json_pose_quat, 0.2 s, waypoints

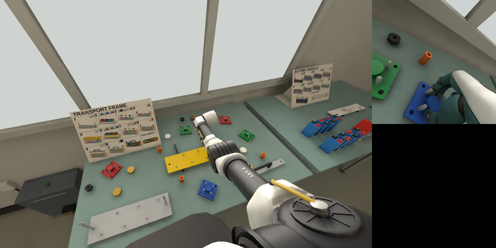R 634 -399 846, 0 0 -100, 89 -45 0, 24, tips 15 28 124, 23 67 125, 6 68 125, -10 40 64, -22 39 58. Base. Head -22 45. Camera 68 -35 1558, 65 -26 -71, -37 -93 0
{"arm": {"position": [0.634, -0.399, 0.846], "rotation": [0.001, -0.851, -0.525, 0.001], "gripper": 0.024, "thumb": [0.015, 0.028, 0.124], "index": [0.023, 0.067, 0.125], "middle": [0.006, 0.068, 0.125], "ring": [-0.010, 0.040, 0.064], "little": [-0.022, 0.039, 0.058]}, "base": [0.000, 0.000, 0.000], "head": [-0.383, 0.786]}

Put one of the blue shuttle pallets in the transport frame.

{"arm": {"position": [0.623, -0.391, 0.870], "rotation": [-0.003, -0.852, -0.524, 0.002], "gripper": 0.008, "thumb": [0.018, 0.057, 0.113], "index": [0.022, 0.052, 0.120], "middle": [0.006, 0.052, 0.119], "ring": [-0.010, 0.040, 0.061], "little": [-0.021, 0.040, 0.055]}, "head": [-0.377, 0.788]}
